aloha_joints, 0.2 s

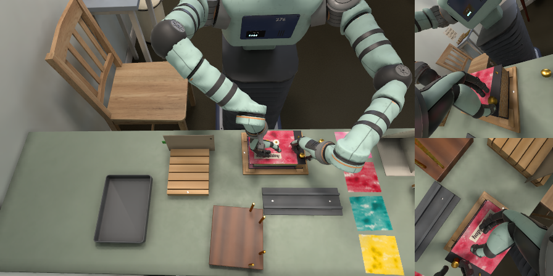R joints 126 44 -117 97 135 -46 173, 549 0 92, 17 80 -57, -12 -56 -82, 35, tips 12 15 104, 20 63 105, 5 63 106. L joints 91 41 -66 65 159 -115 -56, 552 98 83, 0 0 -100, 73 68 0, 26, tips 13 -20 104, 20 -59 105, 5 -58 105. Torso joints 151. Base. Camera 892 -163 883, -45 -6 -89, -2 100 -5
[1.594, 0.721, -1.156, 1.128, 2.771, -2.002, -0.981, 0.32, 0.013, -0.020, 0.104, 0.020, -0.059, 0.105, 0.005, -0.058, 0.105, 2.201, 0.771, -2.036, 1.691, 2.359, -0.806, 3.017, 0.43, 0.012, 0.015, 0.104, 0.020, 0.063, 0.105, 0.005, 0.063, 0.106, 0.151, 0.000, 0.000, 0.000]

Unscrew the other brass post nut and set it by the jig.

[1.588, 0.718, -1.154, 1.121, 2.765, -2.001, -0.989, 0.32, 0.013, -0.020, 0.104, 0.020, -0.059, 0.105, 0.005, -0.058, 0.105, 2.194, 0.770, -2.037, 1.692, 2.351, -0.794, 3.014, 0.50, 0.012, 0.015, 0.104, 0.020, 0.063, 0.105, 0.005, 0.073, 0.106, 0.151, 0.000, 0.000, 0.000]
